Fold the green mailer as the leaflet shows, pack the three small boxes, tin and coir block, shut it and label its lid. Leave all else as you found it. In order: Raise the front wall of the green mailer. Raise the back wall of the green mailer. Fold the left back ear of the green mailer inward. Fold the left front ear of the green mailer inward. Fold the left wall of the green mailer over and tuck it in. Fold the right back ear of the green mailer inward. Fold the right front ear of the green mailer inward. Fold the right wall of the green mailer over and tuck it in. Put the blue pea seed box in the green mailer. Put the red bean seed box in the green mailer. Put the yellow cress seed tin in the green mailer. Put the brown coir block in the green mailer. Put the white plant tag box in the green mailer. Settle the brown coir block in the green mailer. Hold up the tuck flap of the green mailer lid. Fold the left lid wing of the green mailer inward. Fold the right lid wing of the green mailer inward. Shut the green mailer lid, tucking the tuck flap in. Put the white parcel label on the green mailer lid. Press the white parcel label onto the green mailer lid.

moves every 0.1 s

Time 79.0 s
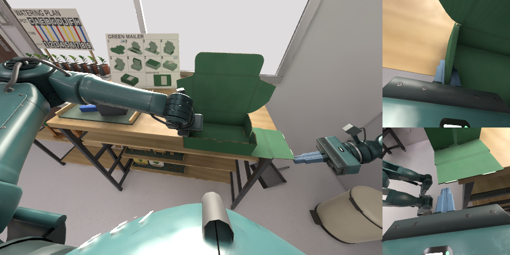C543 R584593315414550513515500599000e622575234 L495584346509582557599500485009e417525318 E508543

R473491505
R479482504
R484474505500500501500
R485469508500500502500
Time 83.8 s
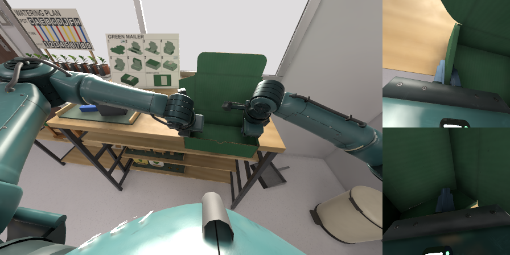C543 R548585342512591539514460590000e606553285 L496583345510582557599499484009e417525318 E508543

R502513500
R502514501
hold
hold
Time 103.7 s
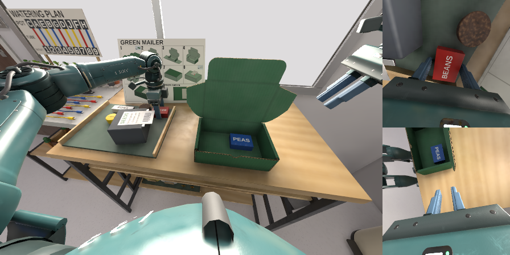C543 R586543327458591506515500599024e626533262 L462585373500600500502500600062e412529317 E508543

L500500500
hold
hold
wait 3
L500489500
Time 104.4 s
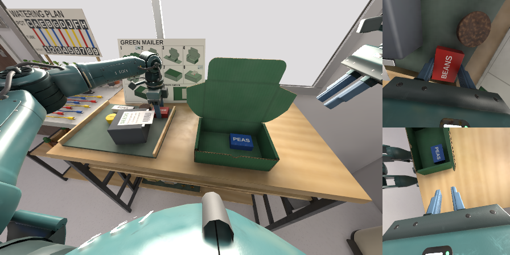C543 R586543327458591506515500599024e626533262 L462585373500600500502500600054e412529317 E508543

L500477500
L500465500
L501459499500501500500
L503458494500508500500
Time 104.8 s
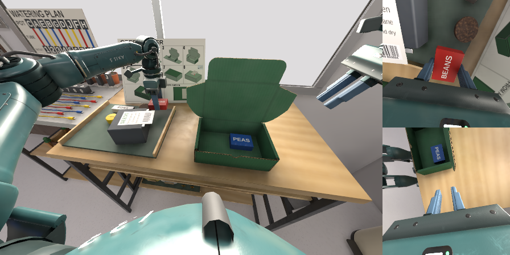C543 R586543327458591506515500599024e626533262 L462571372500600500503500600054e413523316 E508543

L506463486500517501500
L511477474500526501500
L515491464499533500500
L517499459499536500500e488498494
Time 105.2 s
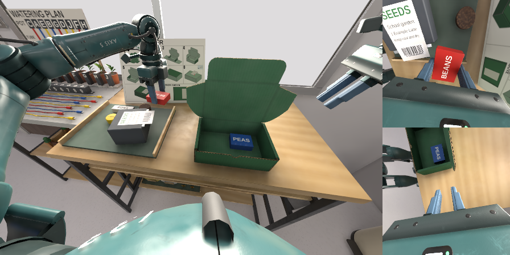C543 R586543327458591506515500599024e626533262 L467561362500600501538500592054e411519314 E508543

L518500458499537500500e491497495
L518500458499537500500
L518500458499537500500
L520501460499537500500
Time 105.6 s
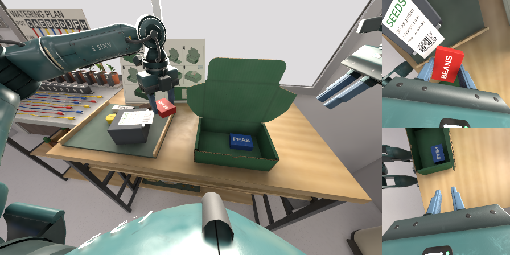C543 R586543327458591506515500599024e626533262 L474560344500600501582500558054e408519313 E508543

L525501464499537500500
L533500475499537500500
L540500487499535500500
L544500495500529499500e538496512
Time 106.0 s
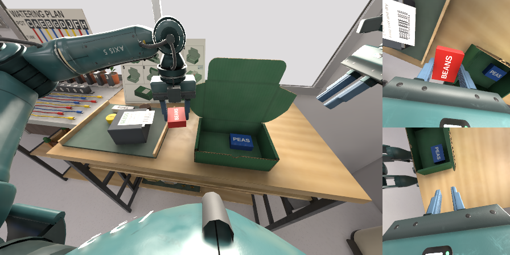C543 R586543327458591506515500599024e626533262 L488561333499600500600501506054e417519317 E508543

L545500498500522499500
L545500499500512500500
L545501499
L544504499
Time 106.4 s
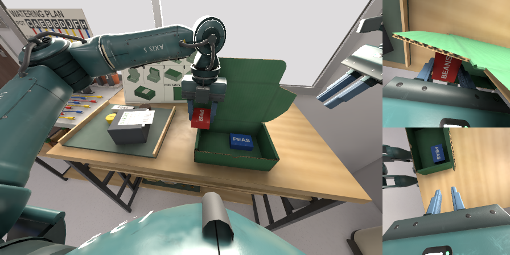C543 R586543327458591506515500599024e626533262 L508561332499600500599501485054e435517320 E508543

L540510499
L525524500
L510537500
L502539500
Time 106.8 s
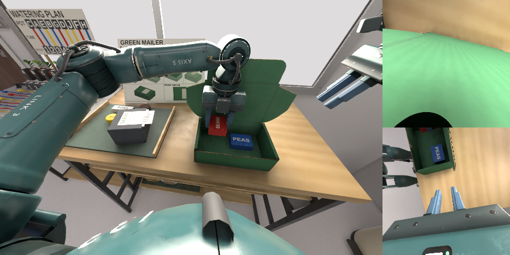C543 R586543327458591506515500599024e626533262 L519570332499600500599501486054e446522322 E508543

L500535500
L499527500
L499521500
L500514500
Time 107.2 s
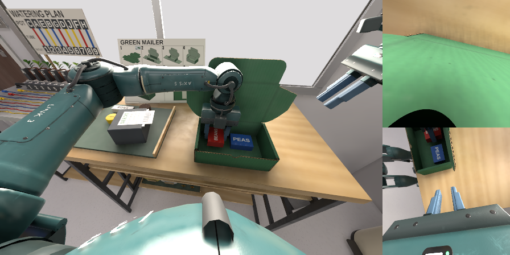C543 R586543327458591506515500599024e626533262 L519583332500600500599500486054e446528322 E508543

L500510500500500500514
L500505500500500500509
hold
hold
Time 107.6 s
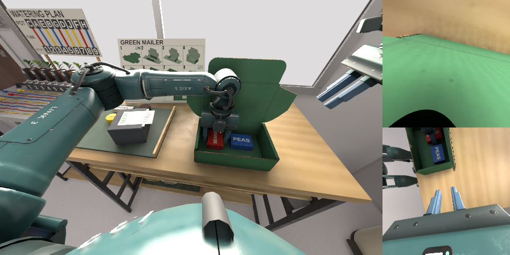C543 R586543327458591506515500599024e626533262 L519586332500600500599500486063e446530323 E508543

hold
hold
L500488500
L500474500
L500459500
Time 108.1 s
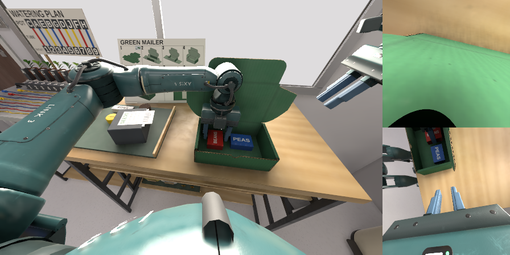C543 R586543327458591506515500599024e626533262 L519580332500600500599500486063e445527322 E508543

L497452500
L485455500
L470466501e472481496
L456482502
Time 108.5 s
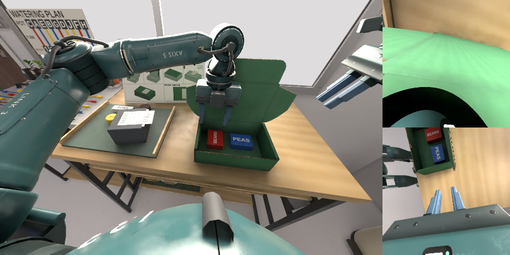C543 R586543327458590506515500599024e626533262 L513562332500600500599500486063e440518321 E508543

L448494501500500500500
L446500501
L445500502
L445501504
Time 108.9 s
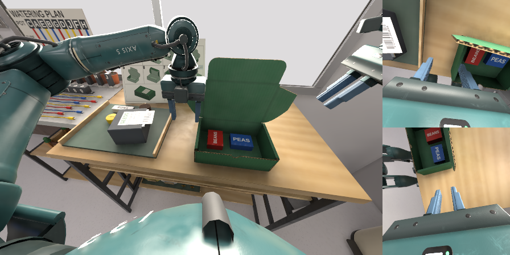C543 R586543327458590506515500599024e626533262 L490560333501600501599500486063e418519317 E508543

L446501507
L447501513500499501500
L448501518500498501500e464506480
L449502520499498500500e468503479
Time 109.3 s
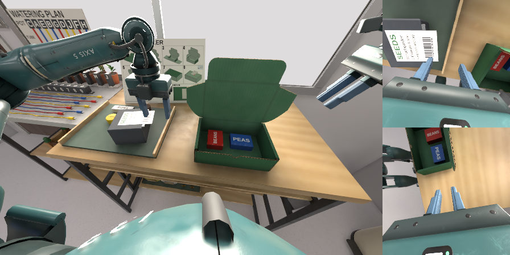C543 R586543327458590506515500599024e626533262 L466561338500600501599500487063e399523309 E508543

L450502521500498500500
L450502521500498501500
L449502521500498501500
L449501520500498500500
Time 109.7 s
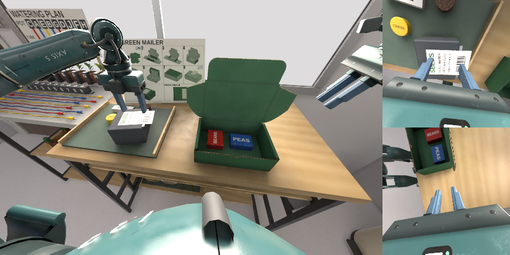C543 R586543327458590506515500599024e626533262 L444562347500600500599500490063e388525300 E508543

L449501520500498500500
L449502521500498501500
L450502520500498501500
L455502518
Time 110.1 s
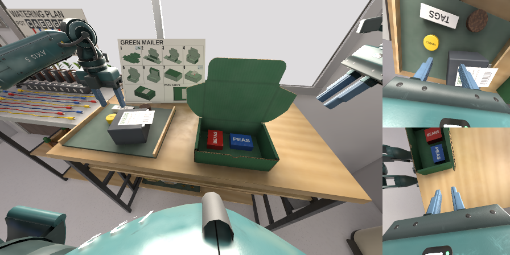C543 R586543327458591506515500599024e626533262 L422563355500600499600500493063e383527295 E508543

L463501515501499500500
L478501509501499501500
hold
hold
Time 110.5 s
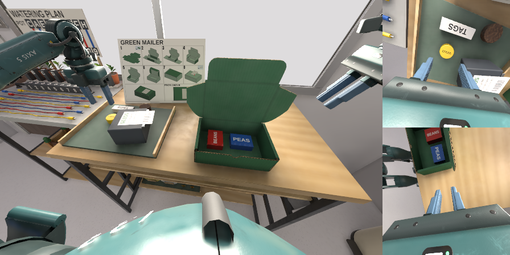C543 R586543327458591506515500599024e626533262 L412563359500600500600500494063e382528294 E508543

hold
hold
hold
L500518502
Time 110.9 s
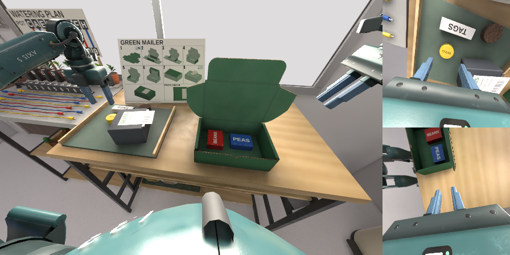C543 R586543327458591506515500599024e626533262 L412564360500600501600500494063e382528294 E508543

L500536504500499500500e498509499
L500542503e497510497
L501536501e498507498
L501528500e498508498
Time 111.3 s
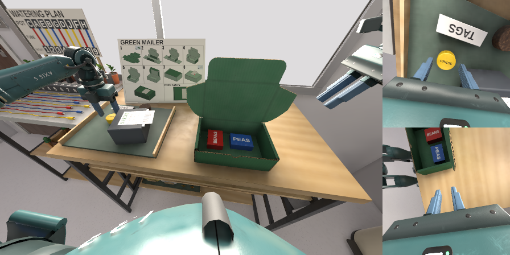C543 R586543327458591506515500599024e626533262 L412580361499600500600501495063e381531293 E508543

L500521500e498508498
L500512500e499505499
L500504500e499501498
Le500500500
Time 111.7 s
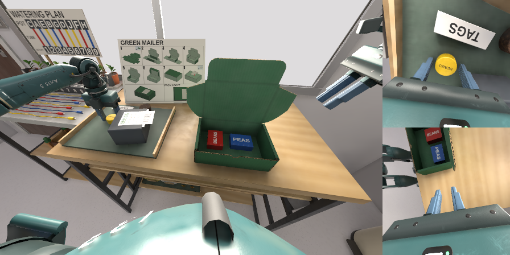C543 R586543327458591506515500599024e626533262 L412585361500600500600500495063e381534293 E508543

L500500500500500499471
L500500500
L499500500500500500500
hold
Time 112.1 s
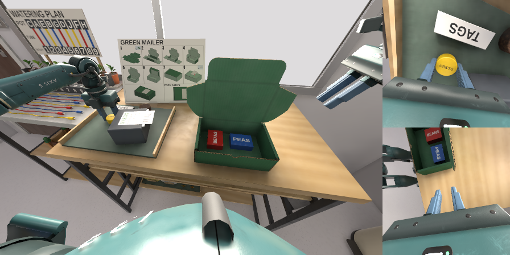C543 R586543327458591506515500599024e626533262 L412585361500600500600500495046e380534293 E508543

L500500500
hold
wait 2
L500488500
L500475500
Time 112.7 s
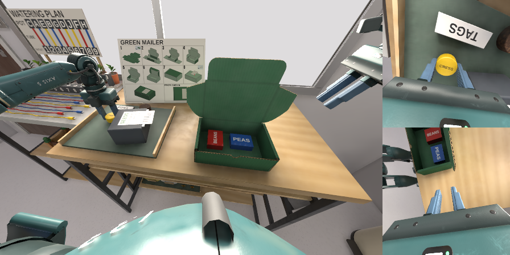C543 R586543327458591506515500599024e626533262 L412581360500600500600500495046e381533293 E508543

L500460500
L503452499
L516456494
L530469488
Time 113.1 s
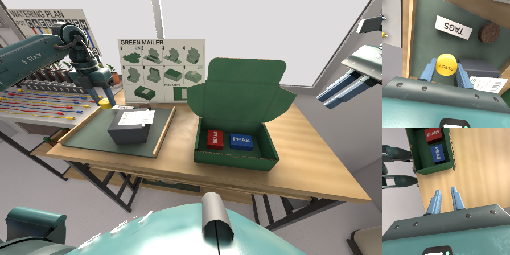C543 R586543327458591506515500599024e626533262 L416563359500600501600500495046e382528294 E508543

L541484483500501500500e507491507
L548495480500502500500e508493508
L550500478e510495510
L551500479499502500500
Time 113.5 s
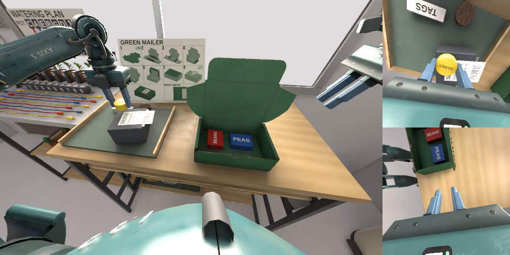C543 R586543327458591506515500599024e626533262 L437560350499600501600501493046e386525298 E508543

L551500479499502499500
L551501479500502499500
L551500478
L551500479500502500500
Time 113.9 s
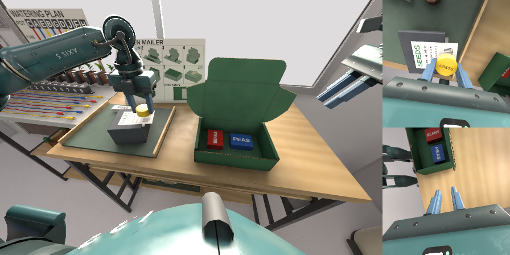C543 R586543327458591506515500599024e626533262 L459560341500600501600500490046e394523305 E508543

L551500479e529492519
L550500479499502499500e531491518
L551500479e535492518
L551500480500502500500e538493517
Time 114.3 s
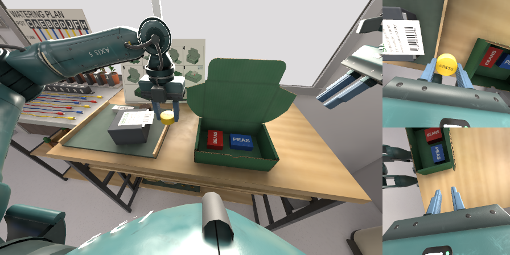C543 R586543327458591506515500599024e626533262 L482561332500600500599500487046e408520313 E508543

L551500481500502500500e542492515
L551500481
L551500481
L552500482
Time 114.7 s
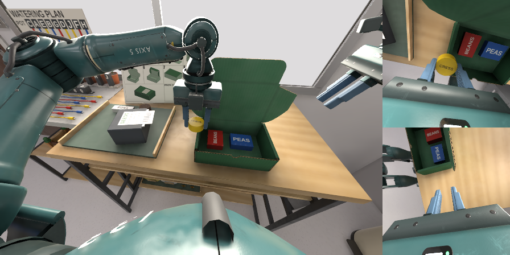C543 R586543327458591506515500599024e626533262 L504561324499600500599501486046e428517319 E508543

L552500482
L550501482
L545510483
L537521486
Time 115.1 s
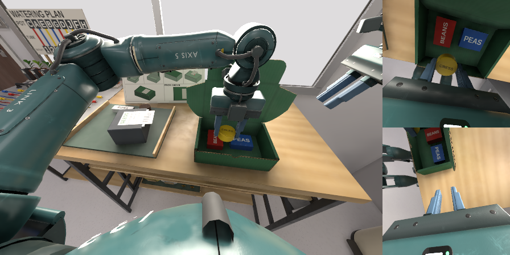C543 R586543327458591506515500599024e626533262 L525564316499600500599501486046e449516320 E508543

L522533492
L507540498
L499536500
L499527500
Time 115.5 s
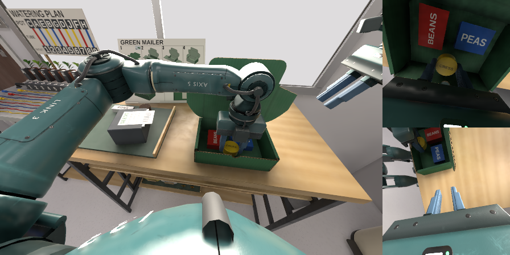C543 R586543327458591506515500599024e626533262 L528579315500600500599500486046e454524321 E508543

L500520500
L500516500
L499511500
L499508500500501500514
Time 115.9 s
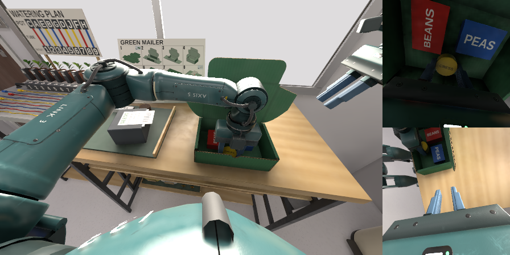C543 R586543327458591506515500599024e626533262 L528585315500600500599500486047e454527321 E508543

L500504500500500500510
hold
hold
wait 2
L500488500
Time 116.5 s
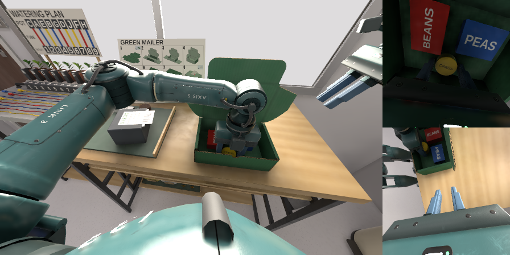C543 R586543327458591506515500599024e626533262 L528586315500600500599500486056e454528321 E508543

L500474500
L499460501e498477497
L497452501e496473496
L486456505e487477497
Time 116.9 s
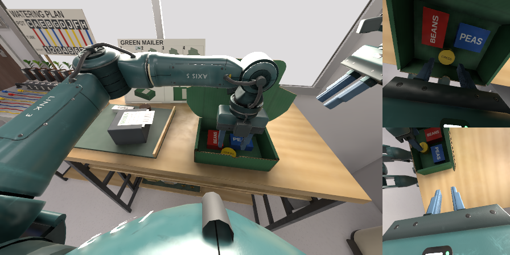C543 R586543327458591506515500599024e626533262 L528570315500600500599500486056e453520320 E508543

L472467510
L459482515
L452493518
L449500519
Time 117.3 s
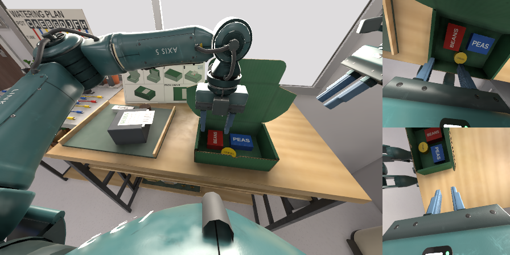C543 R586543327458591506515500599024e626533262 L512561321500600500599500486056e438516320 E508543

L448501519500500500504
L448500519
L449500519
L451500523e459504486
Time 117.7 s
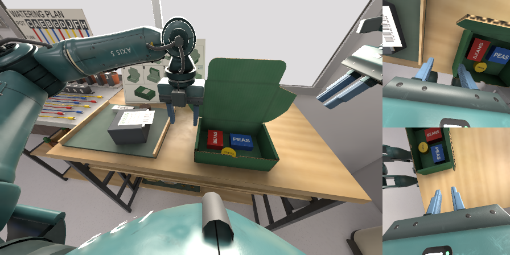C543 R586543327458590506515500599024e626533262 L489561329501600500599499486060e416520317 E508543

L454501527500499501503
L459501534
L464502540
L466502543500499501500
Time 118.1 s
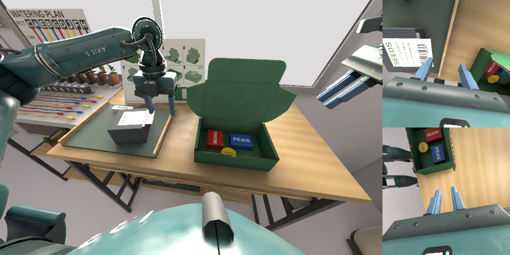C543 R586543327458591506515500599024e626533262 L471561344501600500599499487063e405522312 E508543

L467502544500499501506
L467502544
L467502544501499500500
L467502544
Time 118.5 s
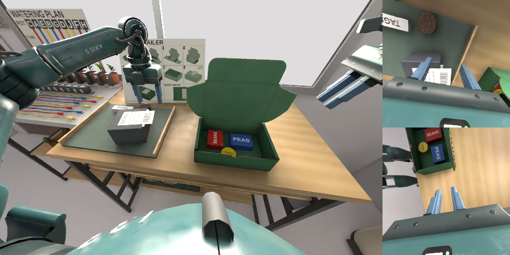C543 R586543327458591506515500599024e626533262 L456562362500600500599500488069e404524312 E508543

L468502543501499500500
L471502539
L477501533501499501500
L487501519
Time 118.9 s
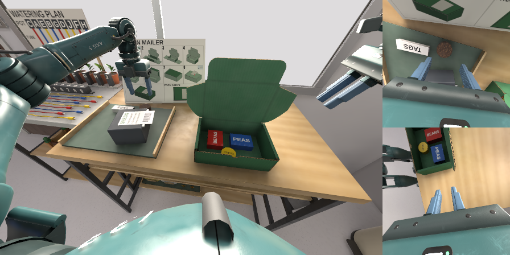C543 R586543327458591506515500599024e626533262 L443563379501600499599499490069e409524314 E508543

hold
hold
hold
hold
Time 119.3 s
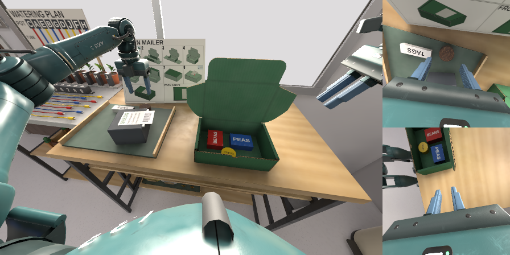C543 R586543327458591506515500599024e626533262 L442563380500600500599500490069e409524315 E508543

hold
L501499501
hold
hold
hold
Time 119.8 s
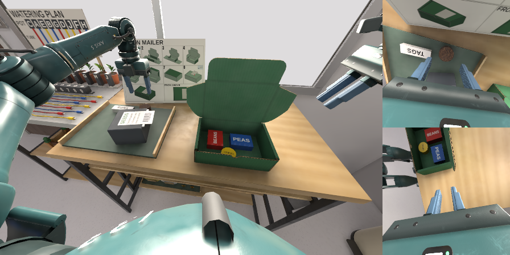C543 R586543327458591506515500599024e626533262 L442563381500600500599500490069e410524315 E508543

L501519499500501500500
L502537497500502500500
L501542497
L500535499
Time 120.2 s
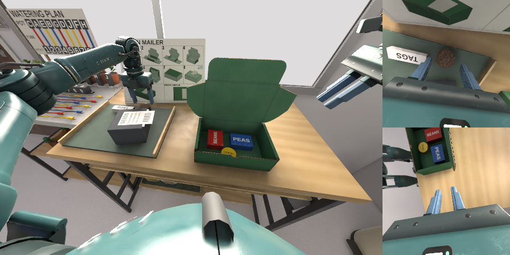C543 R586543327458591506515500599024e626533262 L443577380500600500599500488069e407529314 E508543

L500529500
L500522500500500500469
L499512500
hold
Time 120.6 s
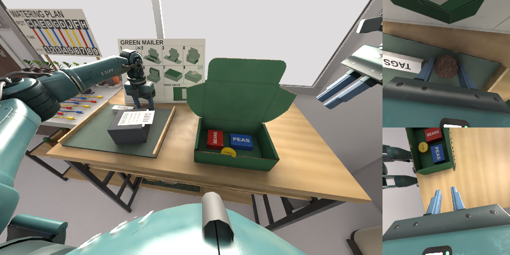C543 R586543327458591506515500599024e626533262 L443585380500600500599500488051e407534314 E508543

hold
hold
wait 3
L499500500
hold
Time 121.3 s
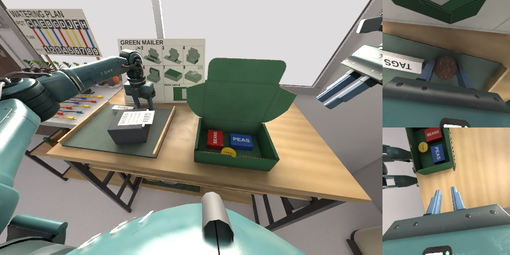C543 R586543327458591506515500599024e626533262 L442585380500600500599500488050e406534314 E508543

hold
hold
L500488500e500490499
L500475500e501484499
L500460500e504482501
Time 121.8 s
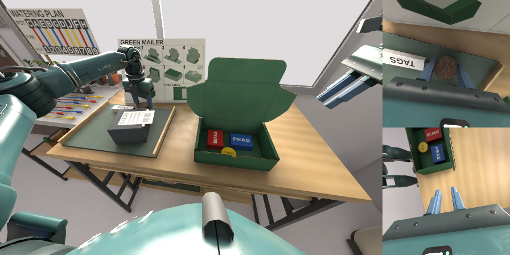C543 R586543327458591506515500599024e626533262 L442579380500600501599500488050e407530314 E508543

L502452497
L510456487
L520469475
L528485464
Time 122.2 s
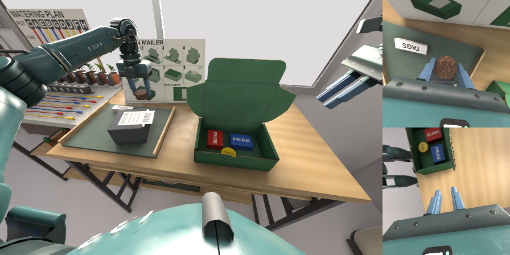C543 R586543327458591506515500599024e626533262 L447562374500600501599500488050e406523313 E508543

L532495458
L534500456
L534500456499501499500
L534501456
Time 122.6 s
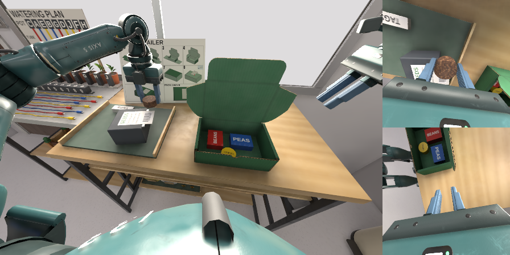C543 R586543327458591506515500599024e626533262 L461560356500600501599501488050e403523311 E508543

L534501456
L535501457e510493504
L537500458e516493507
L542500464499501500500e525494511
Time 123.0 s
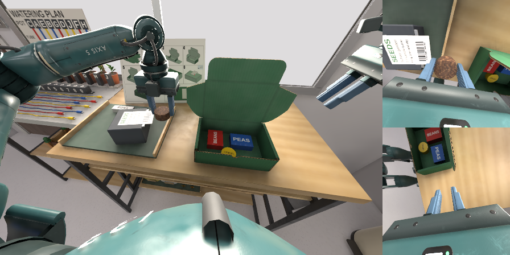C543 R586543327458591506515500599024e626533262 L476560337500600501599500487050e407521313 E508543

L546501472e535494514
L550501479e541494514
L553500482e544493512
L553500484
